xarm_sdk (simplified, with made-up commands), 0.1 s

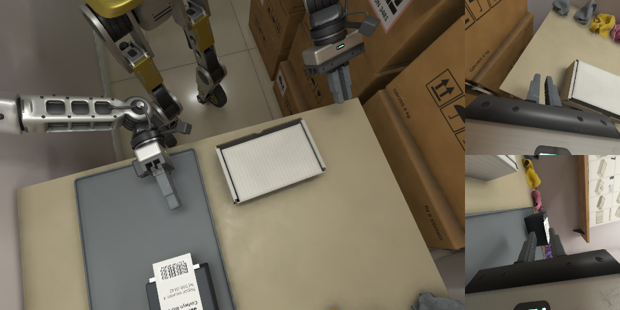R 489 -299 91, 95 -29 -12, 11 -4 99, 26. L 562 121 123, 75 -16 -64, -21 -98 0, 11. Base. Camera 607 -250 642, -20 19 -96, 67 74 1
right.set_servo_cartesian([489.1, -299.2, 90.8, 96.7, -0.3, 73.0])
right.set_gripper_position(201)
left.set_servo_cartesian([561.6, 120.9, 123.5, -179.8, -50.0, -12.5])
left.set_gripper_position(86)
base.move(0.0, 0.0, 0.0)

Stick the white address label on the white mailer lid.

right.set_servo_cartesian([517.2, -344.1, 82.8, 92.0, -0.2, 73.5])
left.set_servo_cartesian([561.7, 120.8, 123.7, -179.8, -50.0, -12.4])
base.move(-0.1, -0.1, 0.0)
